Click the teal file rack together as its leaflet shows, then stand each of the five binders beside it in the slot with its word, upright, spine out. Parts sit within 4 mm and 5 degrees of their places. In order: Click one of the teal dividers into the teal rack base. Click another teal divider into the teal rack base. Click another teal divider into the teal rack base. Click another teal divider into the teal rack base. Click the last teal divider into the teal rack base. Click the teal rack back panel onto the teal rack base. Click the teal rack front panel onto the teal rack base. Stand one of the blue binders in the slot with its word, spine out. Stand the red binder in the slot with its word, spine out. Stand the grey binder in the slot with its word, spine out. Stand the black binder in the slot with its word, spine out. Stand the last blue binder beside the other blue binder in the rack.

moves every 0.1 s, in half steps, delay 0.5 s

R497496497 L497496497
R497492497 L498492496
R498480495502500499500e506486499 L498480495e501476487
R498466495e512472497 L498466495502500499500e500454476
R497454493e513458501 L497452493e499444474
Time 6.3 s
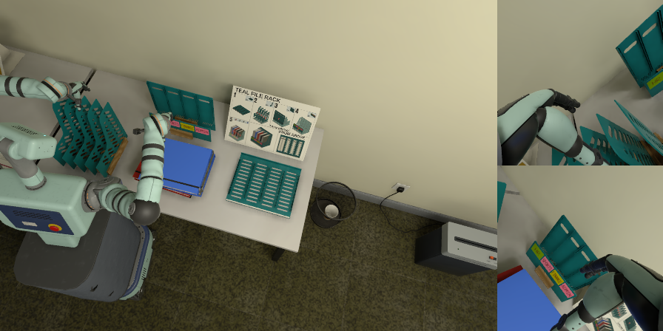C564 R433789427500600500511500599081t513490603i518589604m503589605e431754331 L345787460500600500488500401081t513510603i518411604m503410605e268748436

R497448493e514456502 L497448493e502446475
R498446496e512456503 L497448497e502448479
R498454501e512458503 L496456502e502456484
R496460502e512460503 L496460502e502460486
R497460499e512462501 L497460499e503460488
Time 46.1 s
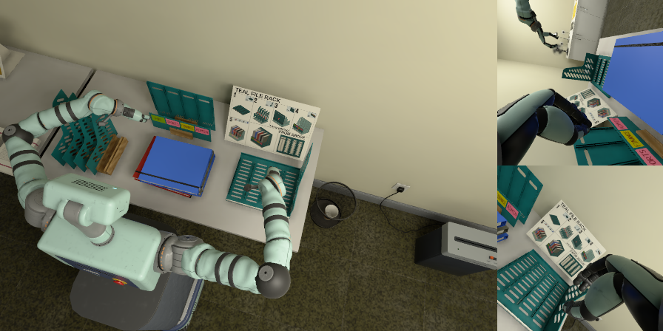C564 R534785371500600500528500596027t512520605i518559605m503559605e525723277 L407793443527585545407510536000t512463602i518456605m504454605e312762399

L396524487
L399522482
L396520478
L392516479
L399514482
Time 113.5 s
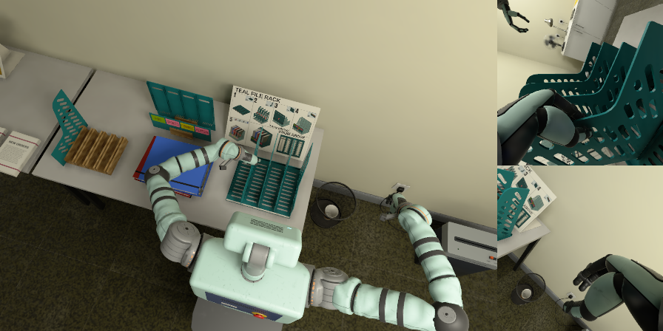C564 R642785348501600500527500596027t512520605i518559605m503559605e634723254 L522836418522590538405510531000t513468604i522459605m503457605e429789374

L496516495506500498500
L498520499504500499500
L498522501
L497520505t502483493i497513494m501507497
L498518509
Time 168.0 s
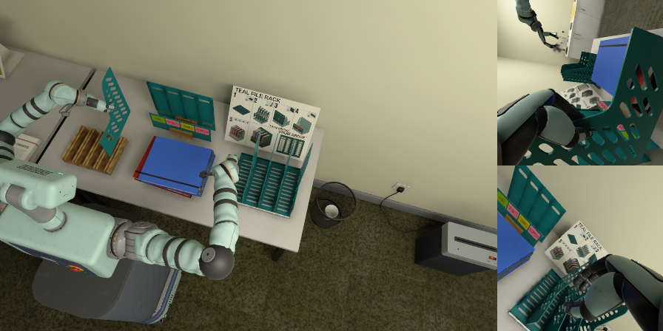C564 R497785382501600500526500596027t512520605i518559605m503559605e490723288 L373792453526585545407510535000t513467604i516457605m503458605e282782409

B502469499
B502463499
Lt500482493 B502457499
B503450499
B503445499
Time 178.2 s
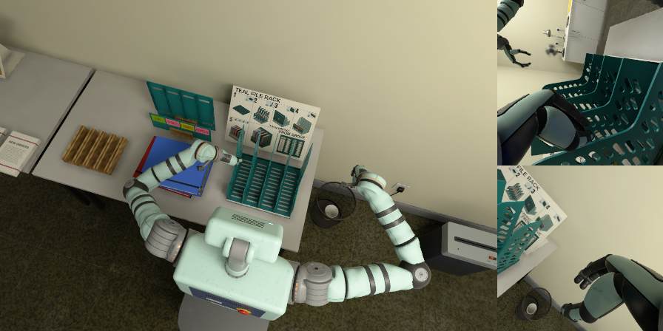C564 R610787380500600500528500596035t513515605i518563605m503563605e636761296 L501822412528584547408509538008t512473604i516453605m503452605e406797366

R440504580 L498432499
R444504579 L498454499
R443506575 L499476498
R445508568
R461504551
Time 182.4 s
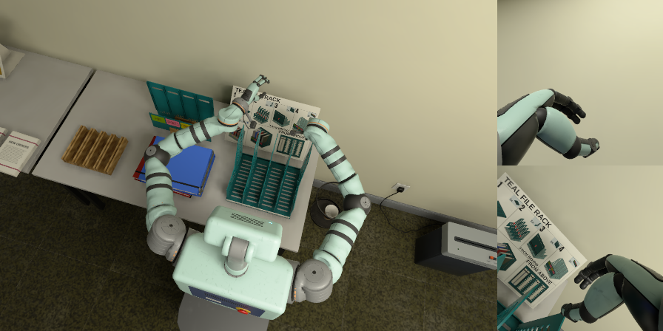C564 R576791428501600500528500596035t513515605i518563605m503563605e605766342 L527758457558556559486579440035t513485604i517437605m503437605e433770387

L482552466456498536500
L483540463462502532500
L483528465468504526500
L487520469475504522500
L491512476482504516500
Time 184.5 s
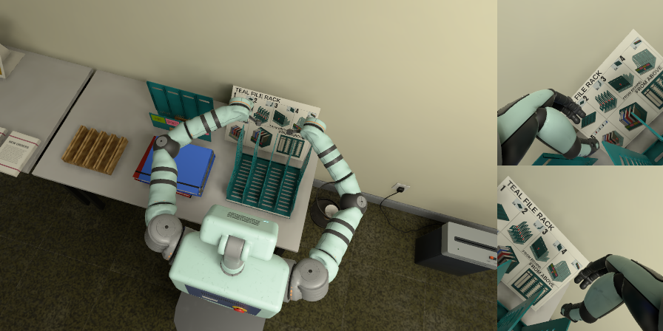C564 R569791430500600500528500596035t513515605i518563605m503563605e595766346 L509791448500600500471500404035t513485604i517437605m503437605e434761393

B503566500
B503567500
B503568501
B503568501
B503567501
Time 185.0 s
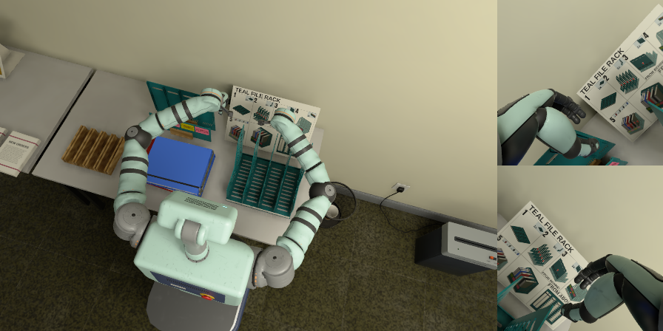C564 R543791439500600500528500596035t513515605i518563605m503563605e572766354 L484791456500600500472500404035t513485604i517437605m503437605e412760401

B503564501
B503559501
B503554501
B503549500
B502542500
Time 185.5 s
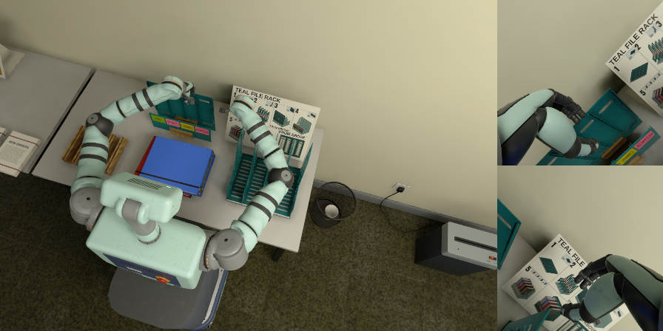C564 R504791453501600500528500596035t513515605i518563605m503563605e530766369 L445791470500600500472500404035t513485604i517437605m503437605e369760415

B502534501
B501526501
B501517500
B501509500
hold
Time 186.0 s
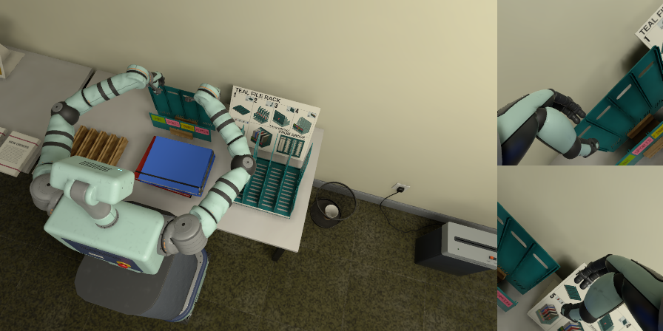C564 R474791464501600500527500596035t513515605i518563605m503563605e503766379 L415791481501600500472500404035t513485604i517437605m503437605e342760425

hold
hold
hold
hold
R497502511 L498502513
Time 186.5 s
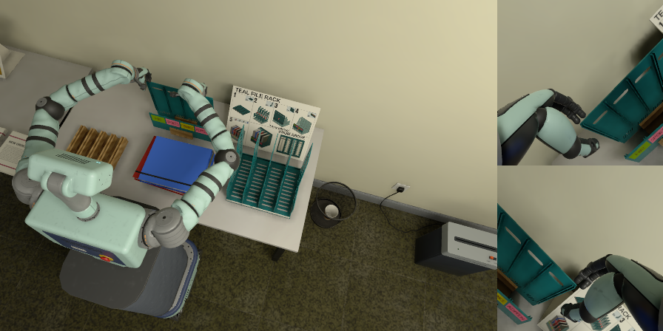C564 R464791467501600500527500596035t513515605i518563605m503563605e495766382 L405791484501600500472500404035t513485604i517437605m503437605e334760428

R502508529 L504508528
R507520552 L510518549
R511532568 L510530564
R507548560 L509548560
R501560546t500504500i500497500m500497500 L505562546t500497500i500502500m500503500
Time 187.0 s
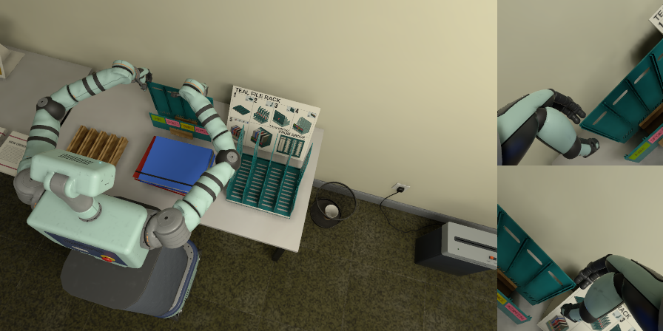C564 R465791467501600500527500596035t513515605i518563605m503563605e494766382 L405791484500600500472500404035t513485604i517437605m503437605e334761428

R498564523t500505500i500495500m500495500 L503564524t500495500i500504500m500505500
R499558504t500502500i500498500m500498500 L502556506
R501540496t500509498i500495499m500498499 L501540496t500500501i501500500m500501500
R500520494t500502500i500498500m500498500 L500522494t500493499i500504499m501503499
R501508496t500508498i500494499m500497499 L499508496t500499500i500501500m500501500
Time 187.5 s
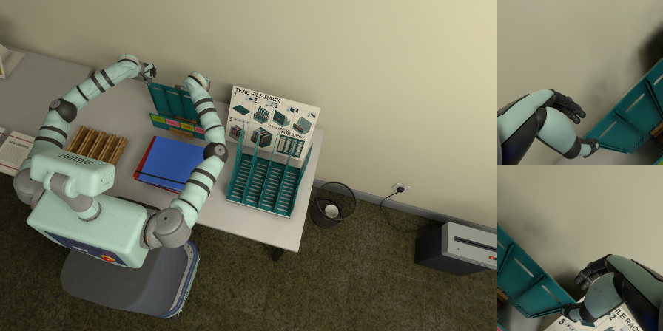C564 R466801483500600499527501596035t513515605i518563605m503563605e479768390 L408801499500600499472499404035t513485604i517437605m503437605e347765427

Rt501516495i499488497m500494498 Lt500493499i500504500m500503500
Rt500497500i500501500m500500501 Lt501484496i500510498m500506499
Rt500496502i500502501m500500501 Lt500499500i500503500m500502500
Rt499496503i501500502m500498501 Lt499500501i500502501m500504500
Rt500501501i500497500m500496500 Lt499503502i500500501m500504500
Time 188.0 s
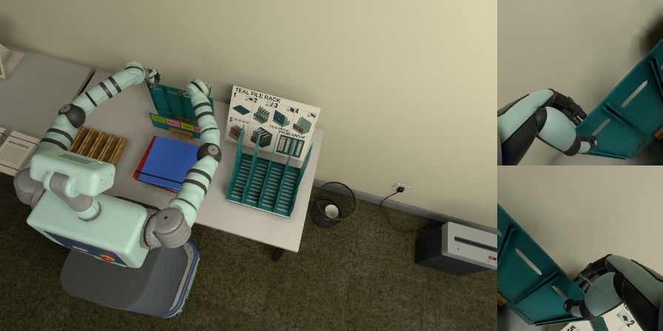C564 R466813485501600500527500596023t513523604i518557605m504559605e477772390 L408813501500600500472500404024t513479604i518442605m503442605e348770426

Rt500504500i500495500m500495500 Li500503500m500504500
Rt500505500i500495500m500496500 L499498496t500497500i500504500m500504500
Rm500495500 Lt500496500i500504500m500504500
Rt500504500i500495500m500495500 Lt500496500i500504500m500504500
Rt500504500i500495500m500495500 Lt500496500i500504500m500504500
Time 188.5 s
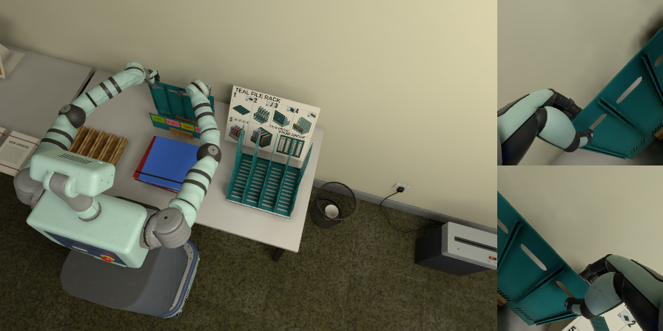C564 R466813485501600500527500596016t513525604i518553605m504555605e477772390 L408813502500600500472500404014t513473604i518447605m503447605e348770426

Rt500504500i500494500m500495500 Lt500496500i500504500m500504500
Ri500497500m500495500 Lt500496500i500504500m500505500
Rt500506498i499495498m500499499 Lt500498500i500504500m500501500
Rt502517492i499488494m500496497 Lt501487495i499507497m500504498
Rt503528485i498482490m500493495 Lt503476488i499514493m501507495
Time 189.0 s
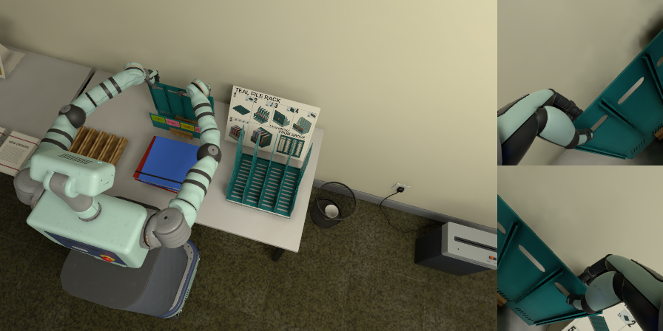C564 R466813485501600500527500596003t513531604i518546606m504548605e477772390 L408813502500600500472500404004t513469604i518452605m503453605e349771426

Rt504529484i498480489m501492495 Lt504471484i499517490m501509494
Rm501492496 L499494496
R500488494 L498486494t504472485i499518490m500511494
R500478492 L498476494
R500464494 L497462497
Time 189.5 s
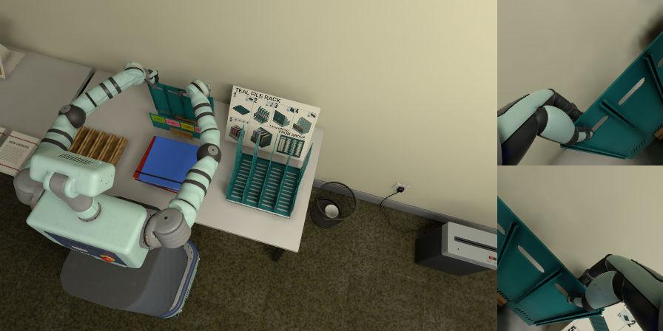C564 R466813485501600500527500596000t513533604i519544605m503545605e477772390 L408813502500600500472500404000t513467605i517456605m503456605e349771426

R501448498 L497448497
R501428498 L497428497
R501412496 L497408497
R502402493 L496400495
R503398489 L496400493
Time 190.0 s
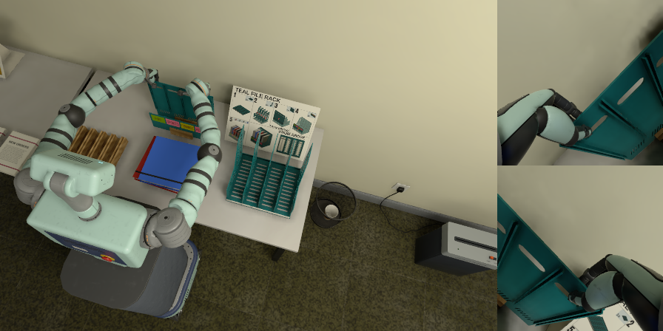C564 R466811485501600500527500596000t513534604i517544605m504544605e478772389 L408811501501600500472500404000t512466604i517456605m501456605e348770427

R501406481 L494408487e512448497
R497422476 L495422481
R497446476 L492446479
R498470480e511482495 L491470482
R498488486e506490498 L493484490t503472485i499518491
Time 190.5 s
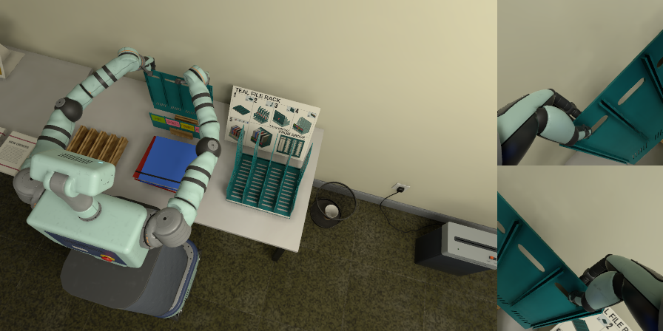C564 R466789485500600500527500596000t513534604i517544605m504545605e477759391 L408788501501600500472500404000t513466604i517456605m501456605e350757427

hold
Rt503527485
R503498495
hold
B500496500
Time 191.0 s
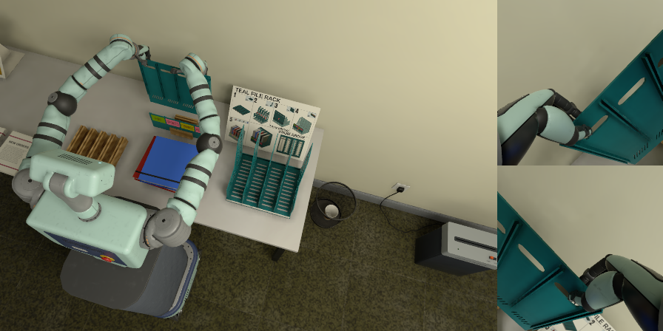C564 R466774481501600500527500596000t514535604i517544605m504545605e480753390 L407773497501600500472500404000t513466604i517456605m501456605e348751427

B499488500
B498479500
B498471500
Lt502472485m503512494 B498464500
B497456500
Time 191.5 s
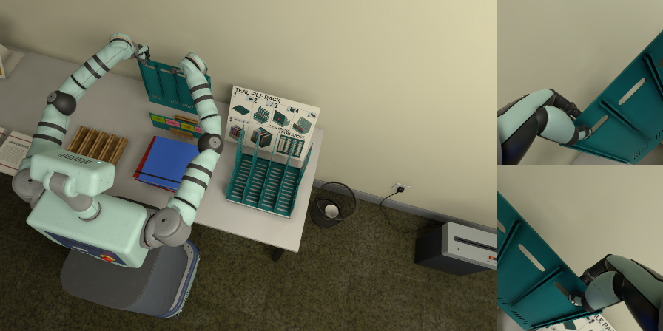C564 R466773480500600500527500596000t514535604i517544605m504545605e480753389 L407773497501600500472500404000t513466604i518456605m501456605e348750427

B496450500
Rt502527485 Lt501472485m499510495 B496445501
B496440501
B495436500
Lm502512493 B495433500
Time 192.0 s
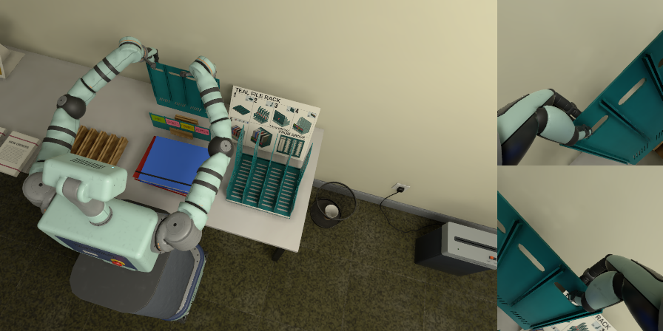C564 R480773475500600500527500596000t514535604i517544605m504545605e497753383 L421773492501600500472500404000t513466604i518456605m504456605e365750420

B495431500
B495431500
B495432500
Lm500511494 B496434500
B496436500
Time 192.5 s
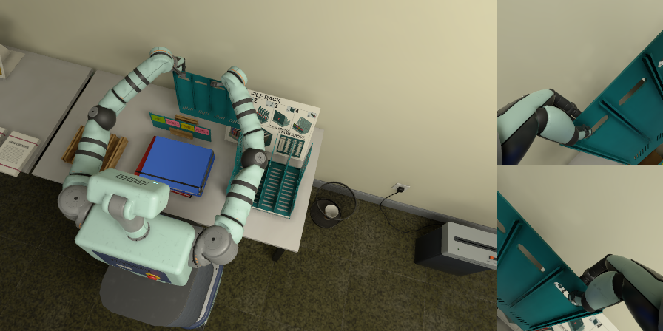C564 R510773464501600500527500596000t513535604i517544605m504545605e528753372 L451773481501600500472500404000t513466604i518456605m501456605e396750409

B496440500
B496445500
B496451500
B497458500
B498465501
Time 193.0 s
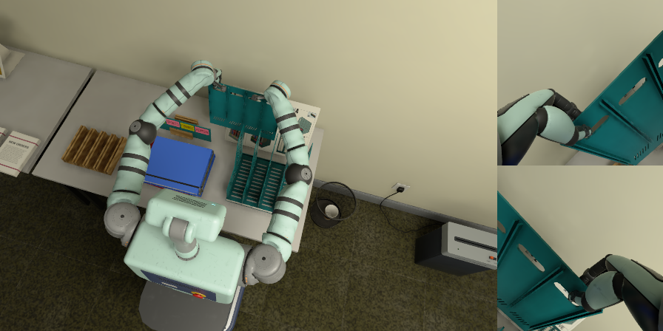C564 R543773452500600500527500596000t513535604i517544605m504545605e557753361 L484773469500600500472500404000t513466604i518456605m504456605e425750398

Lm502512493 B498472501
B498480500
B499489500
Rt502526486m500491495 Lm499510494
hold
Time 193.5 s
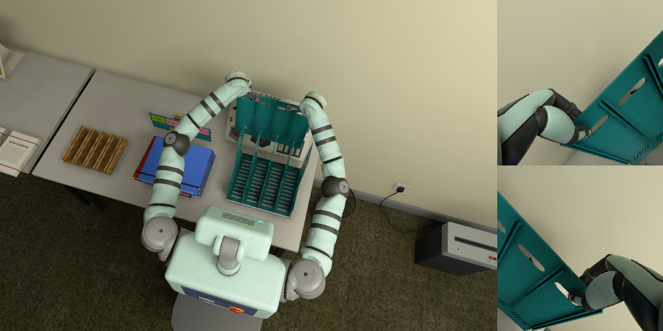C564 R573773441500600500527500596000t513535604i517544605m504545605e587753350 L514773458500600500472500404000t513466604i518456605m502456605e455750387

hold
Lm502512493
hold
hold
hold
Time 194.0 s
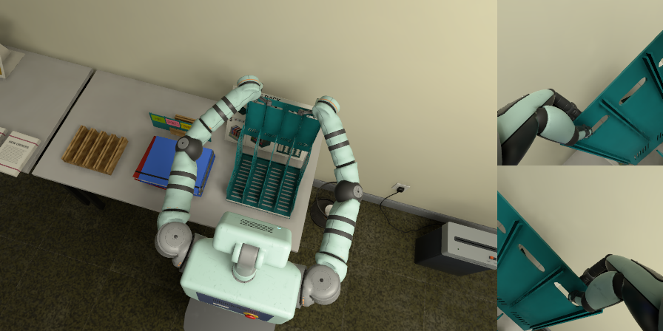C564 R579773439500600500527500596000t513534604i517544605m503544605e593753348 L520773456500600500473500404000t513466604i518456605m503456605e461750385

hold
Lm500511494
hold
R499502496 L497502497
R495516497 L496516495
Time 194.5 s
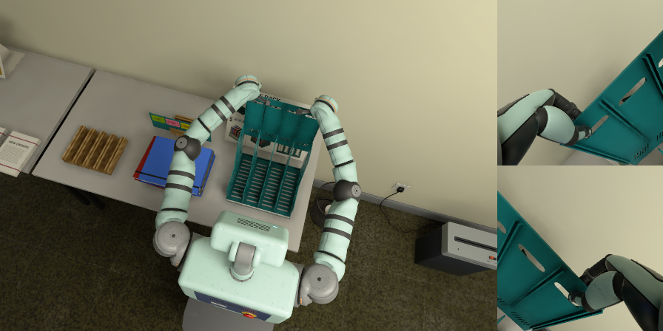C564 R579773439500600500527500596000t513534604i517544605m502544604e593753348 L520773456501600500473500404000t513466604i518456605m504456605e461750385

R493536498 L493536498499500498500
R492562500499498498500 L492562500
R492582500 L490582501
R495594497 L492590502
R498592494498500501500 L496588499498500501500
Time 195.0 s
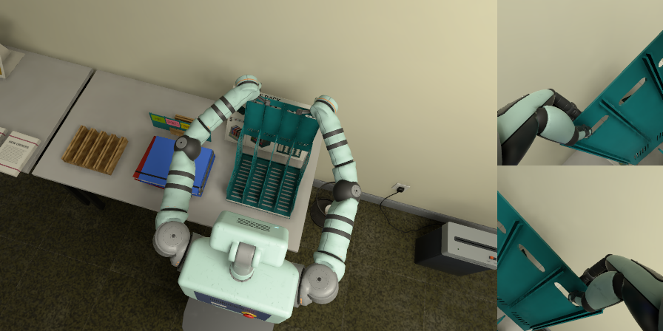C564 R578774439500600500527500596000t513534604i517544605m502544604e593754348 L520774456500600500473500404000t513466604i518456605m504456605e460751385

R499578490t501526486 L498578494
R499560488 L497562490
R499538488 L497538488
R497518490 L497518488
L498506492
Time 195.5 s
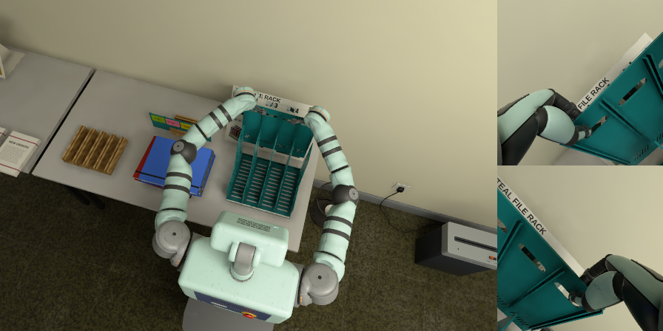C564 R576795440501600499526500597000t513535604i517544605m502544604e595766348 L518794457501600499473499404000t513466604i518456605m504456605e456764386

hold
hold
hold
R500496492 L502496493
R501496487 L501496489
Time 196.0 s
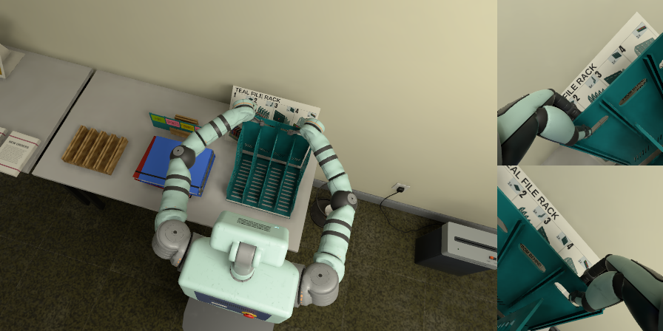C564 R576808438501600499526501597000t512535604i517544605m502544604e596772346 L518807455501600498473499404000t512466604i518456605m504456605e454770385

R502498485502498499500 L502498485501500498500
R506498484 L503498482
R504500484 L503498482
R503500487 L501498483500498500500
R504498491 L501498487
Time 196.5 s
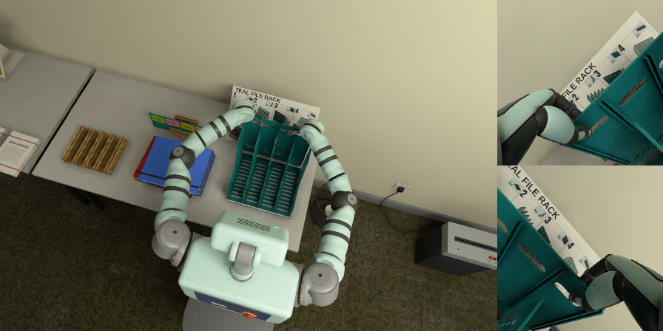C564 R576808438501600499526501597000t512535604i517544605m502544604e597773346 L518808455501600498473499404000t512466604i518456605m504456605e454770385

R503498495
L501496496
L499496496
R499496496 Lt503473485m500512493
R499496496502500499500
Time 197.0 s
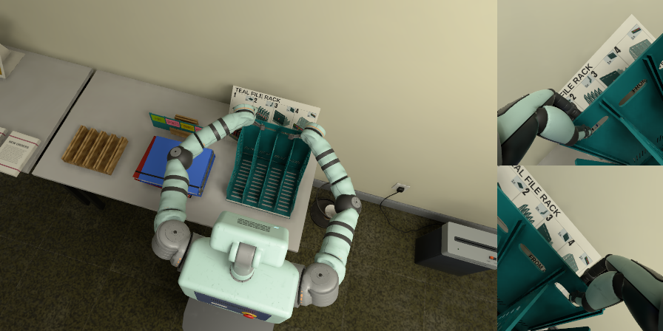C564 R577809435501600500525500597000t512535604i517544605m502544604e600774344 L519808451502600499474500404000t512466604i518456605m504456605e451771385

hold
hold
hold
hold
R499496496
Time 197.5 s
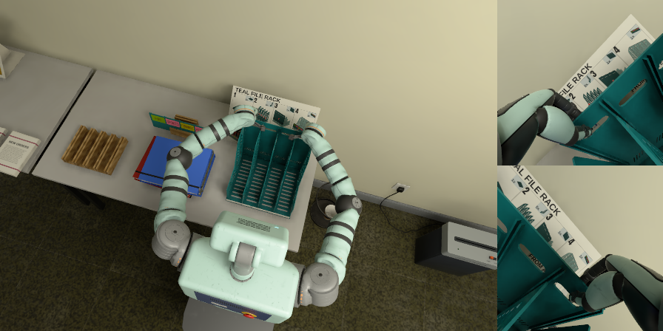C564 R577809435502600500525500597000t512535604i517544605m502544604e601775343 L519808451502600499474500404000t513466604i518456605m505456605e451771385

R498494494
hold
R499496496i498479489
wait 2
R496496495 L496498495
R494498493499500498500 L493500491
R493498490 L494498487499500498500
R494496485 L496498485
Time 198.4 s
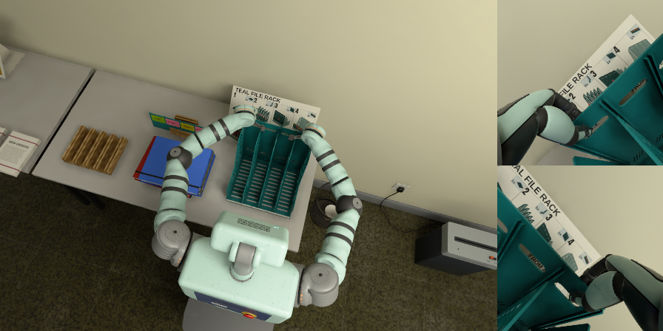C564 R577809434502600500526499597000t512535604i518544605m502544604e601775343 L519808451502600499474500404000t513466604i518456605m505456605e451771385

R496496485 L498496486t504473485
R499496488498498501500 L501496489
R502496491 L504496493
hold
L503496495
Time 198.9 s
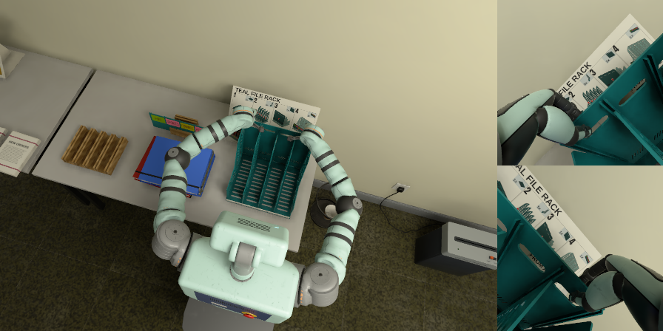C564 R576809433503600500526499597000t512534604i518544606m502544604e602775343 L518809449503600499474500404000t513466604i518456605m505456605e449772385

R499496496e499492502
R496496495 L500496492
R494494493502500499500 L497496490
R493496491 L497496490502500499500e496496501
R495496489 L497498488
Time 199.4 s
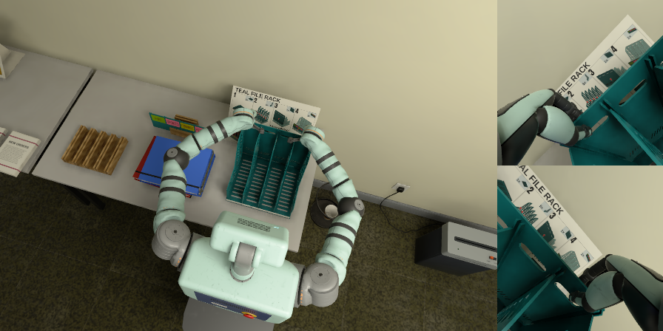C564 R576809431502600499525500597000t512534604i518544606m502544604e603775342 L518809448503600499474500404000t513466604i518456605m505456605e448772385

R495496489502500499500t503526487i497478488 L499498488502500499500
R495496489
hold
L500496494
hold
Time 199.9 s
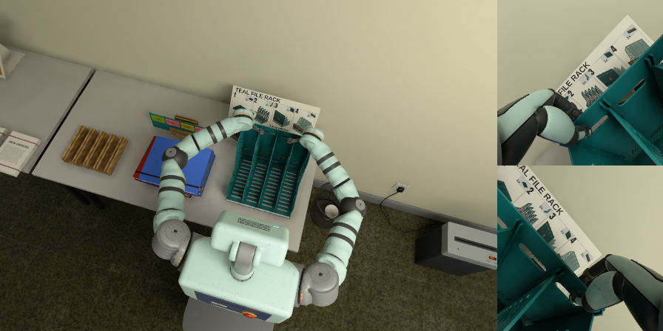C564 R576809431503600500525499597000t512535604i518544606m502544604e604775342 L517809447503600500474501404000t513466604i518456605m505456605e446771385

hold
R496500495 L500500494
R496504493 L500506492
R496508495 L500510492
R496512495 L500510494
R499512496 L501510496
R499512498 L501512498t505473486i499517491m499513493
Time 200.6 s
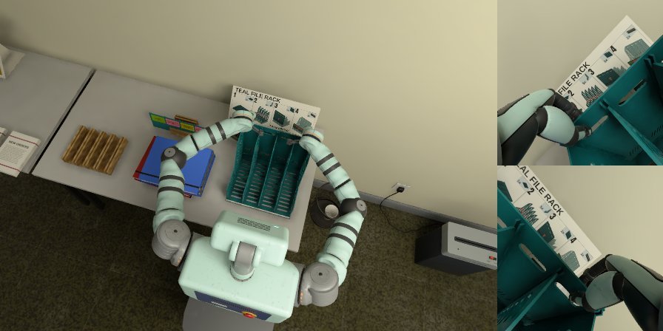C564 R576809430503600501525498597000t512534604i518544606m502544604e605775341 L517809447503600501474501404000t513466604i518456605m505456605e446771385

R499512498 L501510498
R499508498 L501508496
R499504498
Rt504527485 Lt506472485m500511493
hold
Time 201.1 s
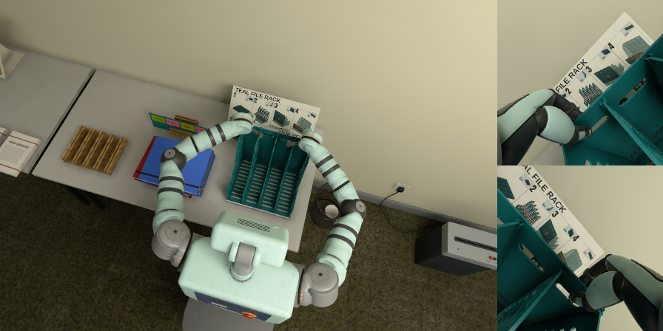C564 R575813429503600501525498597000t512534604i518543605m502544604e604777341 L517813446503600501474501404000t513466604i517456605m505456605e446774384

hold
R500498500 L502498499t505472485m497514492
Rt504528486m502493497
hold
Lm499512493
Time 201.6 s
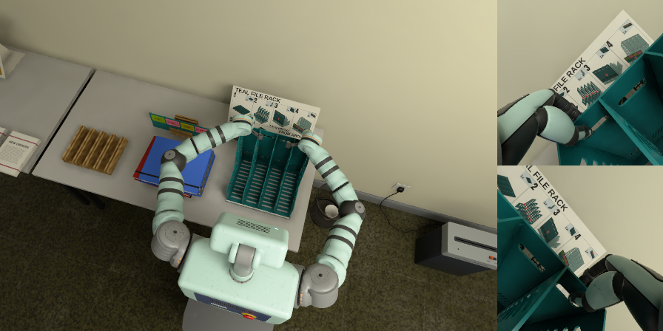C564 R575814429503600501525498597000t512533604i518543605m502543604e604778341 L517814445503600501474502404000t513466604i517457605m506456605e446774384

L499498498
R499498498t504528485m500494497 L499496498
hold
hold
hold
